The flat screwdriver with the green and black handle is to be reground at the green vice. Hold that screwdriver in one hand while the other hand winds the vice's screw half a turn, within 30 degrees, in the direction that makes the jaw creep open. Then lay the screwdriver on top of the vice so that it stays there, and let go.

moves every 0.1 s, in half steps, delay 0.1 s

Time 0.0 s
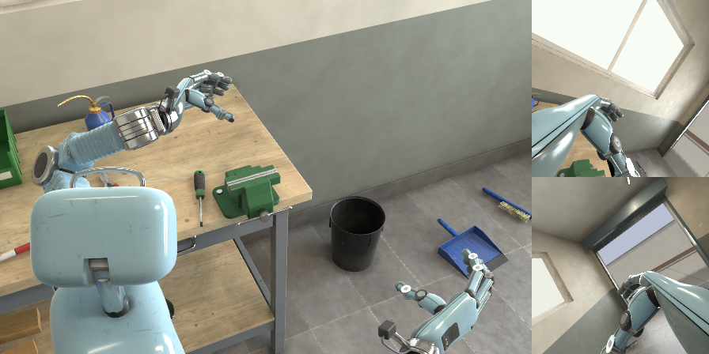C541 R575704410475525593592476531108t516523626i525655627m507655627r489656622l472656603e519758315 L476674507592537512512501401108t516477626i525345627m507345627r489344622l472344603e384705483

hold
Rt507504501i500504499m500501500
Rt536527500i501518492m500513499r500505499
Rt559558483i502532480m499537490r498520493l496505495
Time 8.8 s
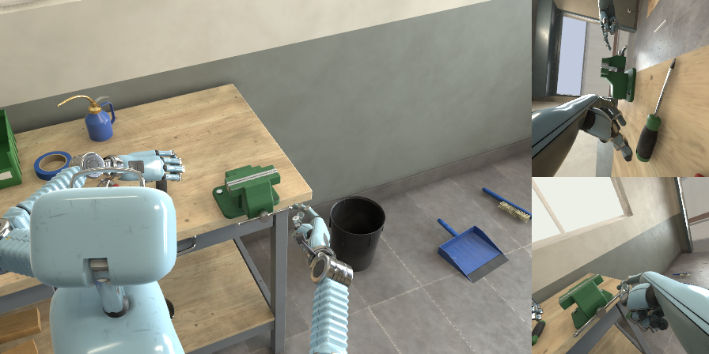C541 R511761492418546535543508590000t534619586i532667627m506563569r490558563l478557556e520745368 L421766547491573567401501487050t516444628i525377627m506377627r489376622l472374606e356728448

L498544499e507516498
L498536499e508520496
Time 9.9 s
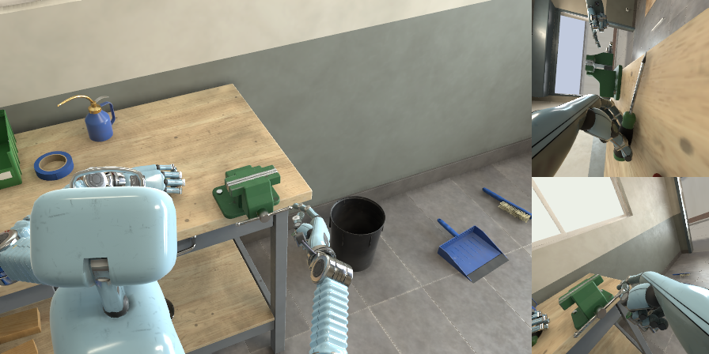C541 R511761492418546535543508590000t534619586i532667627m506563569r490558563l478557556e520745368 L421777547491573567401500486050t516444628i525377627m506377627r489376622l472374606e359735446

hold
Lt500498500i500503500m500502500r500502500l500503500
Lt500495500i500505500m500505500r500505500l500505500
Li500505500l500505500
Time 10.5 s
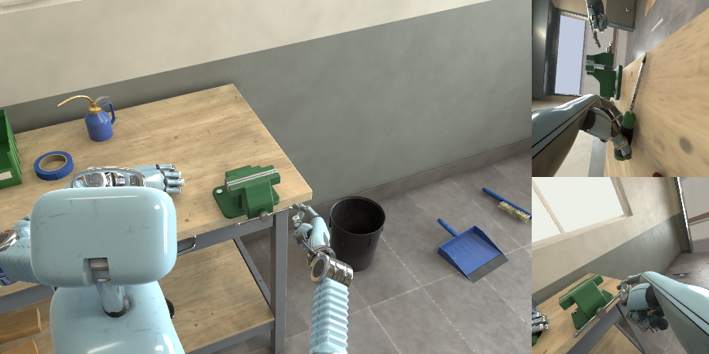C541 R511761492418546535543508590000t534619586i532667627m506563569r490558563l478557556e520745368 L421777547491573567401500486044t516441628i525381627m506381627r489380622l472378606e359735446

Lt500496499i500505500m500505500r500505500l500505500
Lt500495499i500505500m500505500r500505500l500505500
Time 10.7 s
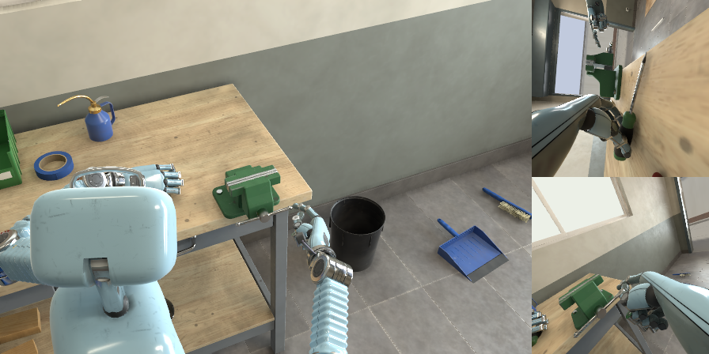C541 R511761492418546535543508590000t534619586i532667627m506563569r490558563l478557556e520745368 L421777547491573567401500486037t516438627i525385627m506384627r489383622l472381606e359735446

Lt500495500i500505500m500505500r500505500l500505500
Lt500497502i499500500m500505500r500505500l500505500
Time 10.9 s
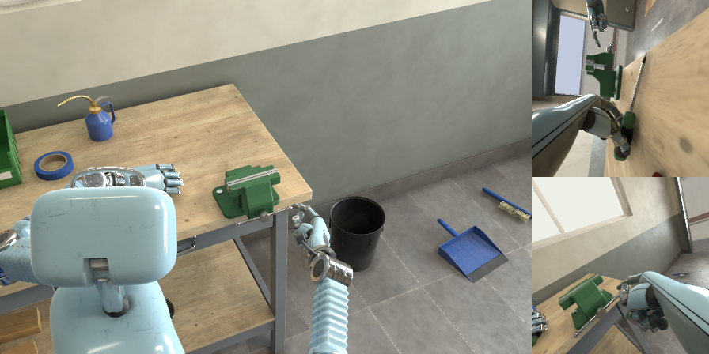C541 R511761492418546535543508590000t534619586i532667627m506563569r490558563l478557556e520745368 L421777547491573567401500486031t516435627i525388627m506387627r489386622l472385606e359735446

Lt500501500m500501500r500505500l500505500
Lt500495498i499504499m500501499r500504500
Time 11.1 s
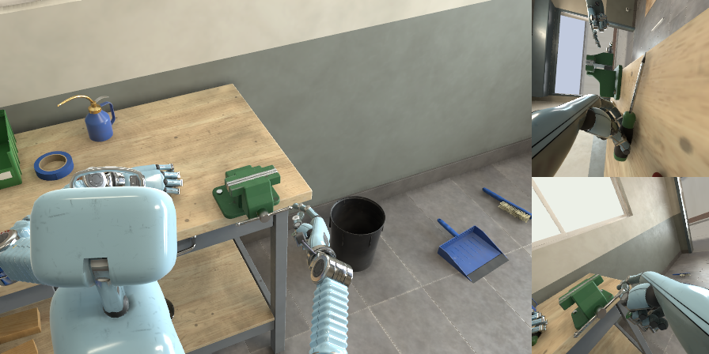C541 R511761492418546535543508590000t534619586i532667627m506563569r490558563l478557556e520745368 L421777547491573567401500486028t516433627i525388627m506390627r489390622l472388606e359735446

Lt501487497i499509499m500503499
Lt501485497i500510499m500504499
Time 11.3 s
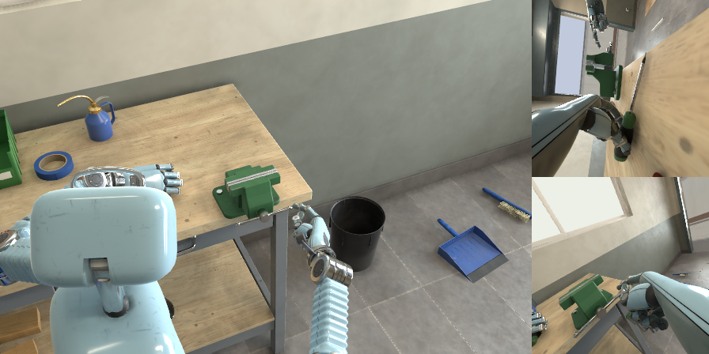C541 R511761492418546535543508590000t534619586i532667627m506563569r490558563l478557556e520745368 L421777547491573567401500486029t516434627i524388627m506390627r489392622l472391606e359735446

R488504508 L500484500m500505499r500502500l500501500
R471508523 L500462500t501487498i499511498m500507499
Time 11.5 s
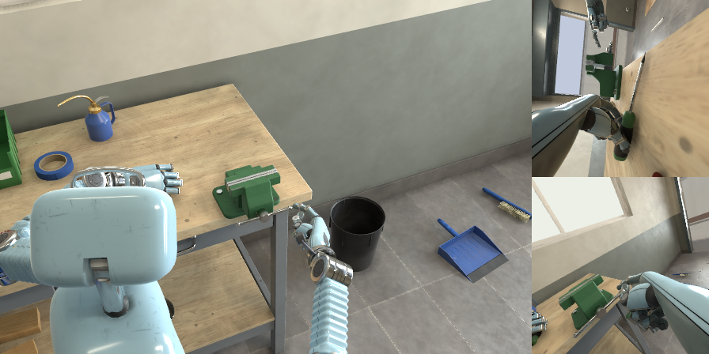C541 R511761492418546535543508590000t534619586i532667627m506563569r490558563l478557556e520745368 L421777547491573567401500486026t516431626i525388627m506389627r489393622l472391606e359735446

R460510532 L500436500t501487497l500501500
R459514534e482492532 L500420497i498512497
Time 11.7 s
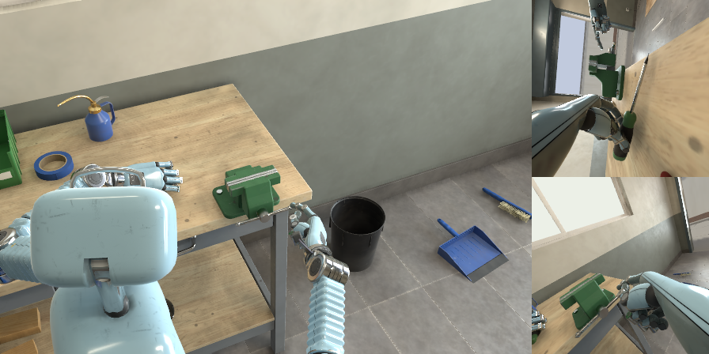C541 R508762495418546535543508590000t534619586i532667627m506563569r490558563l478557556e518745370 L421773547491573567401500486025t516430626i525388628m507389627r489395622l472392606e358733446

R466516529e488486527 L501418498t502484496i499514497m500508498
R472518524e491484524 L501428498t502482496i499515497m500509498
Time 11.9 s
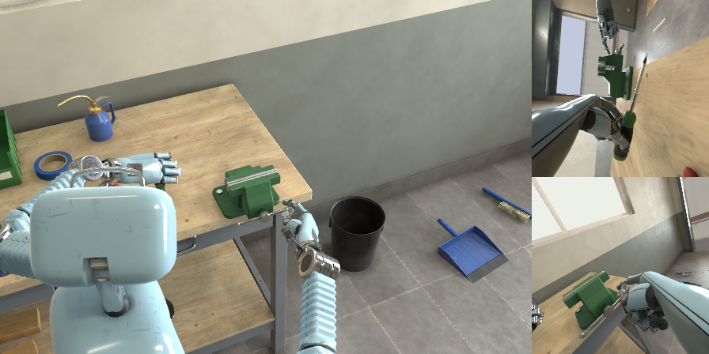C541 R504763498418546534542508590000t534619586i532667627m506563569r490558563l478557556e516744374 L421767547491573567401500486025t516430626i525388628m507389628r489395622l472392606e356728447

R482512516e494488516 L501454498e495484503
L500482500t502483496e500500500
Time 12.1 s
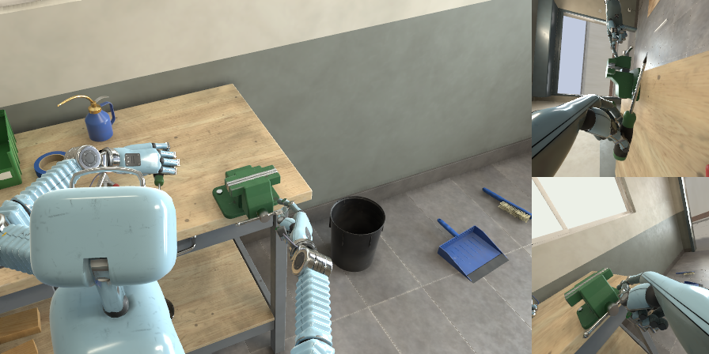C541 R501765501418546534542508590000t534619586i532667627m506563569r490558563l478557556e515743377 L421759547491573567401500486025t516430626i525389628m507389628r489395622l472392606e355723448

R500500500 L500496500e502504501
hold
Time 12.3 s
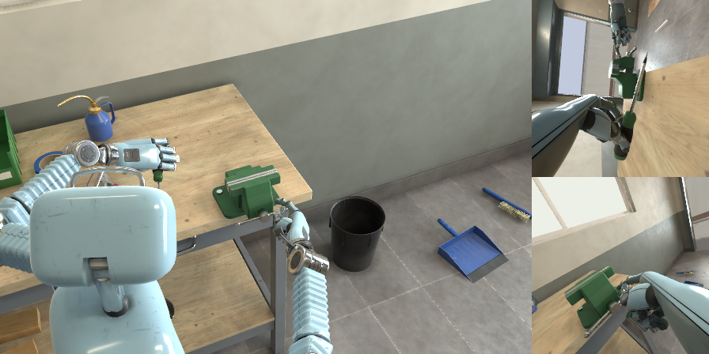C541 R499766502418546534543508590000t534619586i532667627m506563569r490558563l478557556e515742377 L421755547491573567401500486025t516430627i526389628m507388628r489395622l472392606e355723448

hold
hold
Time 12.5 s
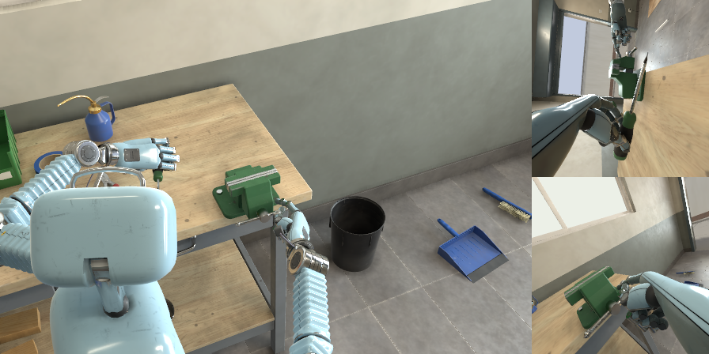C541 R499766503418546535543508590000t534619586i532667627m506563569r490558563l478557556e515742377 L421755547491573567401500486025t516430628i526389628m507389628r489395622l472392606e355723448

hold
hold
R501498498
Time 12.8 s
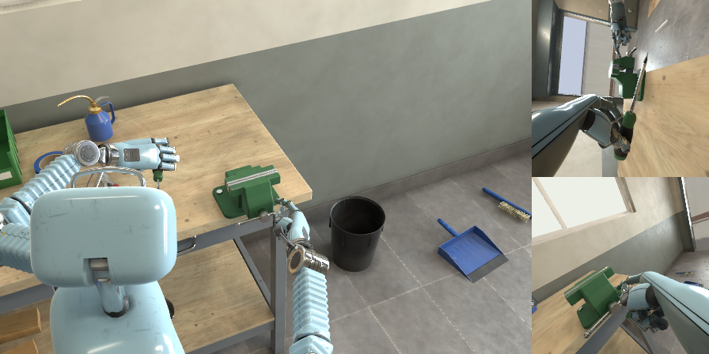C541 R500766503418546535543508590000t534619586i532667627m506563569r490558563l478557556e515742377 L421755547491573567401500486025t516430628i526389628m507389628r489395622l472392606e355723448

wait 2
R506526502e495496506
R512552505e488498514
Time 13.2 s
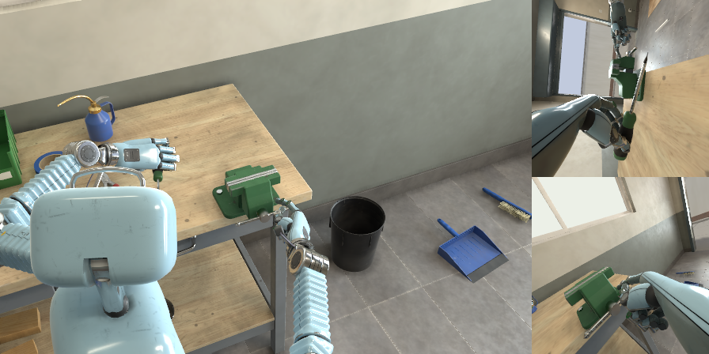C541 R500766502418546535543508590000t534619586i532667627m506563569r490558563l478557556e515742377 L421755547491573567401500486025t516430628i526389628m507389628r489395622l472392606e355723448

R504564501e481506513 Lt503482494m499509498
R494568495e479514506
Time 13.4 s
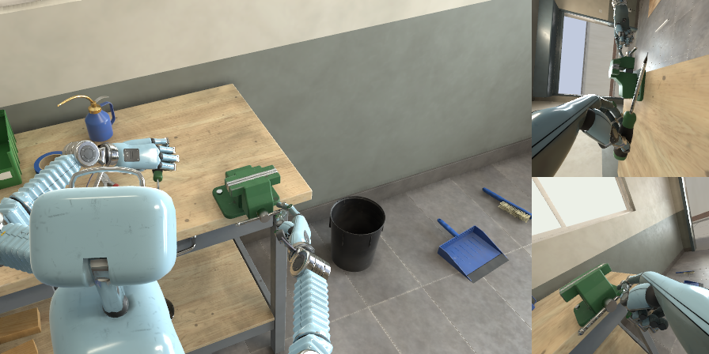C541 R501771503418546534542508590000t534619586i533667627m506563569r490558563l478557556e514742379 L421755547491573567401500486025t516430628i526389628m507389628r489395622l472392606e355723448

R479572485i496498502e484520497
R464566481i495496503
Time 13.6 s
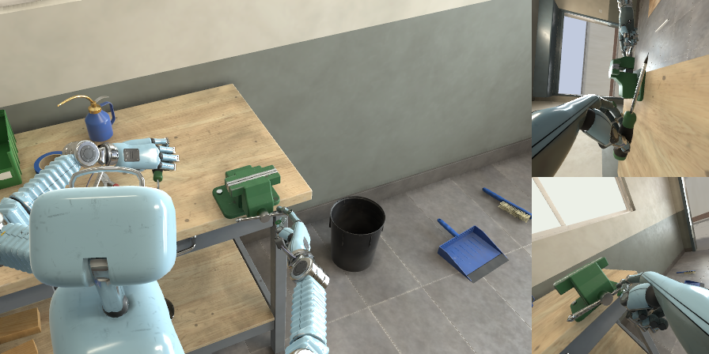C541 R500778503418546535542506590000t534619586i536670625m506563569r490558563l478557556e511743380 L421755547491573567401500486025t516430628i526389628m507389628r489395622l472392606e355723448

R451548475i494495504
R442532470i494494504
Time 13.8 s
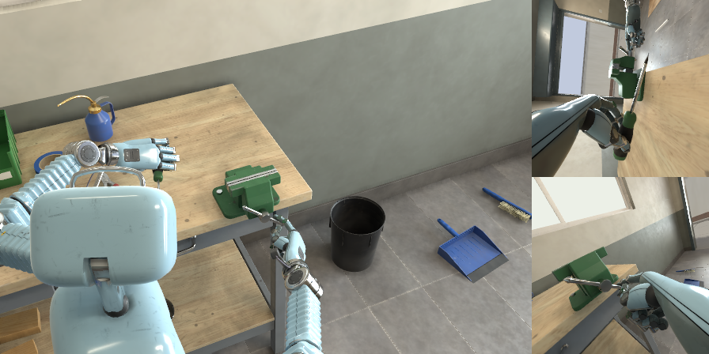C541 R496784501419546535543506590000t534619586i535671624m506563569r490558563l478557556e510746378 L421755547491573567401500486025t516430628i526389628m507389628r489395622l472392606e355723448

R448516472i495493505
R454502477i496492505
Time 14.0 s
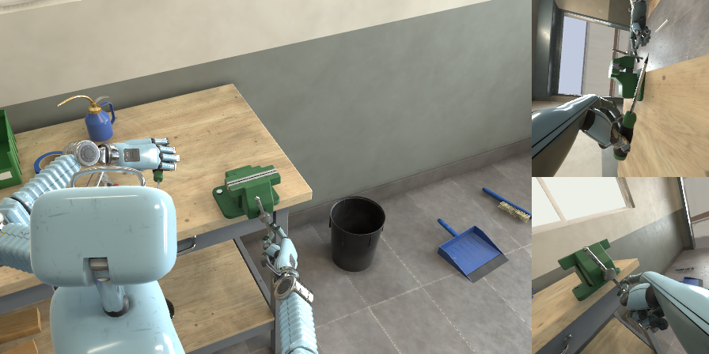C541 R491788499419546536544506590000t534619586i532672624m506563569r490558563l478557556e511748375 L421755547491573567401500486025t516430628i526389628m507389628r489395622l472392606e355723448

R457494480i498492504e510506485
R457486480499498502500e492532475
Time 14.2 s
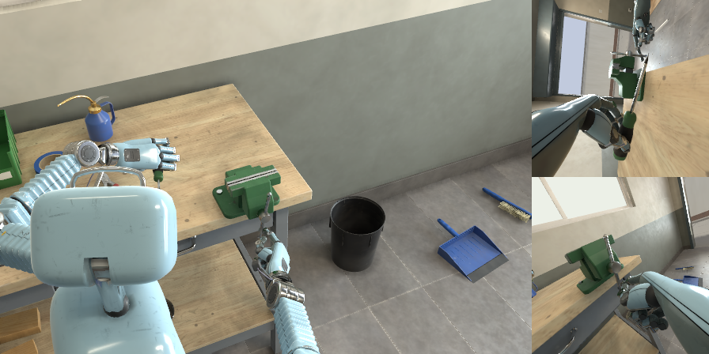C541 R486788497419546535543507590000t534619586i529668626m506563569r490558563l478557556e514746374 L421755547491573567401500486025t516430628i526389628m507389628r489395622l472392606e355723448

R453470479i501494503e477546468
R453454479e473544470 Lt504482494
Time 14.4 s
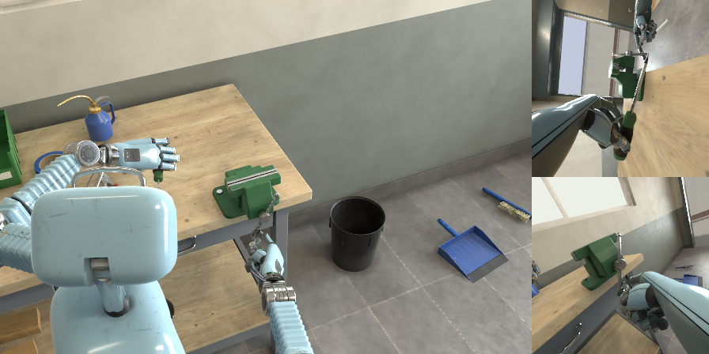C541 R482788495419546535543508590000t534619586i528666627m506563569r490558563l478557556e513750372 L421755547491573567401500486025t516430628i526389628m507389628r489395622l472392606e355723448

R462450484e483528480 L500498497
R475454490i503496503e492512491
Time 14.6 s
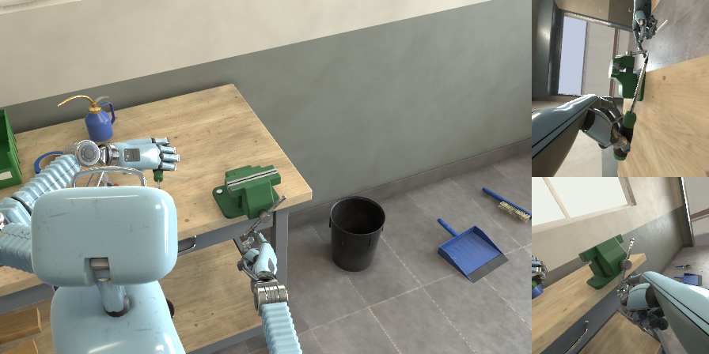C541 R478784493419547535544509590000t534619586i528665628m506563569r490558563l478557556e510755368 L421755547491573567401500486025t516430628i526389628m507389628r489395622l472392606e355723448

R485472496e500502497
Ri504499501
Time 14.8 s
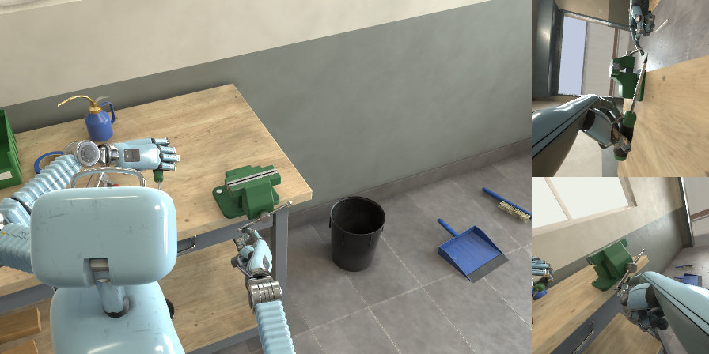C541 R476779491419547535544509589000t534619586i528663629m506563569r490558563l478557556e508757367 L421755547491573567401500486025t517430628i526389628m507389628r489395622l472392606e355723448

Ri505501500
R498496499
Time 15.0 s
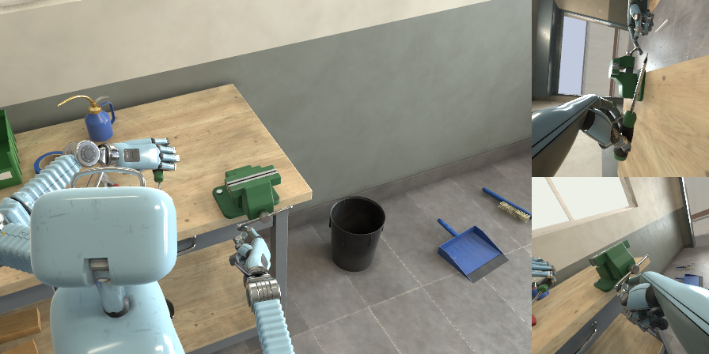C541 R475778491418546535543509590000t534619586i530661630m506563569r490558563l478557556e508757367 L421755547491573567401500486025t517430628i526389628m507389628r489395622l472392606e355723448

Ri503501499
R498496499
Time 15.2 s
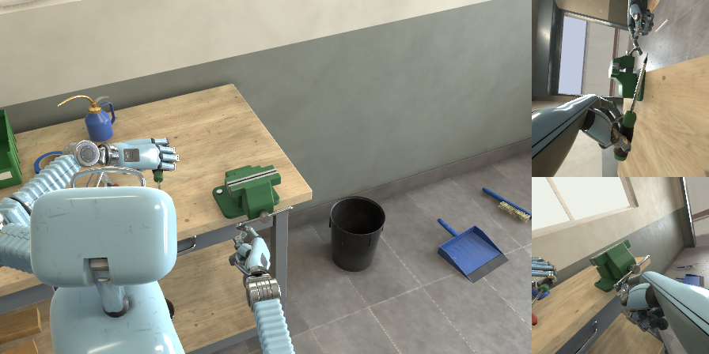C541 R475778491418546535543508590000t534619586i532663630m506563569r490558563l478557556e509757367 L421755547491573567401500486025t517431628i526389628m507389628r489395622l472392606e355723448

hold
Ri502503498
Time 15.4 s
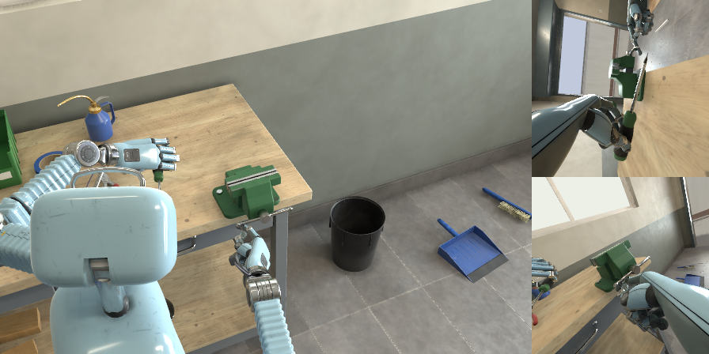C541 R474778491418546535543508590000t534619586i532662630m506563569r490558563l478557556e509757367 L421755547491573567401500486025t517431628i526389628m507389628r489395622l472392606e355723448

Ri502504497
Ri501505497
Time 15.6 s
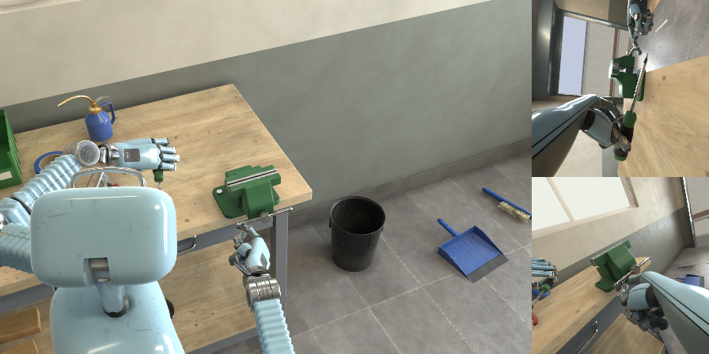C541 R474778491418546535543508590000t534619586i532662630m506563569r490558563l478557556e509757367 L421755547491573567401500486025t517431628i526389628m507389628r489395622l472392606e355723448

Ri501505497
Ri501504497
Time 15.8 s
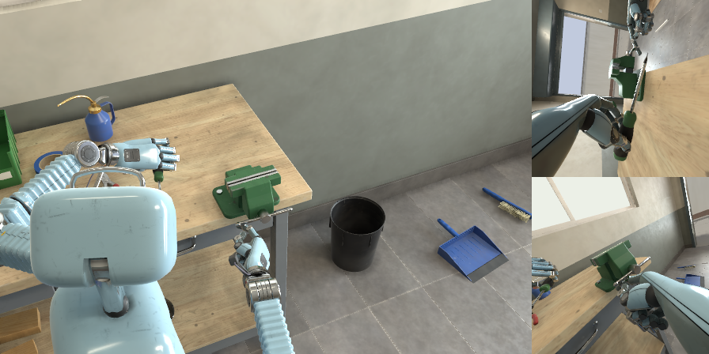C541 R474778491418546535543508590000t534619586i533665628m506563569r490558563l478557556e509757367 L421755547491573567401500486025t517431628i526389628m507389628r489395622l472392606e355723448

L501498498
R510502482i500503498 L524488496500504500500
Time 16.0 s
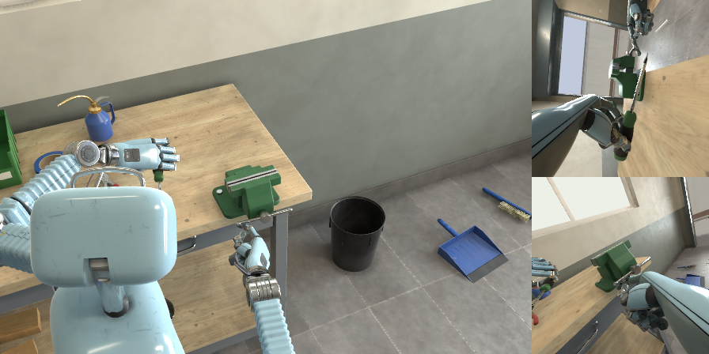C541 R474778491418546534543508590000t534619586i533667627m506563569r490558563l478557556e509757367 L421755547491573567401500486025t517431628i526389628m507389628r489395622l472392606e355723448

R520504457 L553472492499512502500
R534508432i499500500 L577460489499520502500
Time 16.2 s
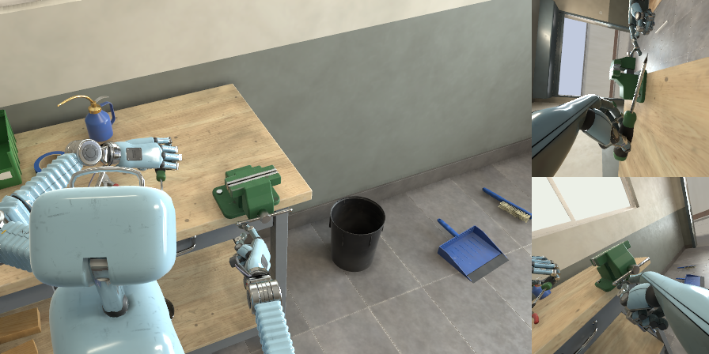C541 R475778489418546535543508590000t534619586i533669625m506563569r490558563l478557556e509757366 L424753547492573567401500489025t517431628i526389628m507389628r489395622l472392606e355723449

R540508414i499498502 L588454488498524499500
R542508405 L590452489498524499500
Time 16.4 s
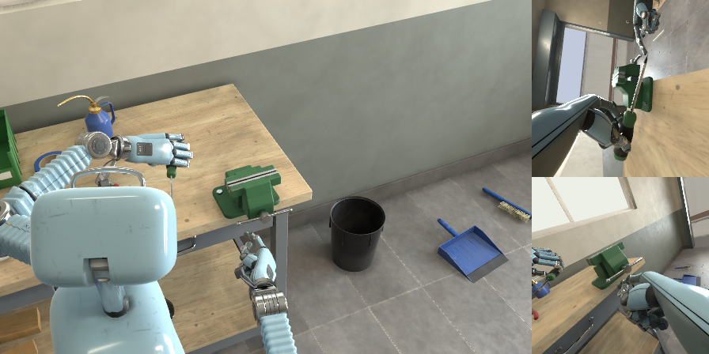C541 R480779481419546535543508590000t534619586i532669625m506563569r490558563l478557556e512759358 L434749545498574568400500497025t517431628i526389628m507389628r489395622l472392606e357721453

R542504402i500498501 L593452489497524500500e532472555
R540500408 L594456487497524500500e538470558
